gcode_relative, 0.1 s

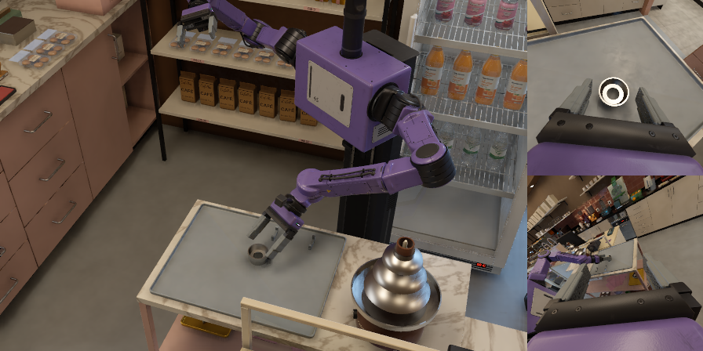R 379 -341 381, 59 77 -23, 70 -63 -32, 94. L 561 227 56, 78 -4 -62, -4 -100 1, 79. Camera 1274 1179 1319, -46 -61 -65, -79 61 0

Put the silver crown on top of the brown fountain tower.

T2 G91 G1 X4.3 Y-0.3 Z-3.8
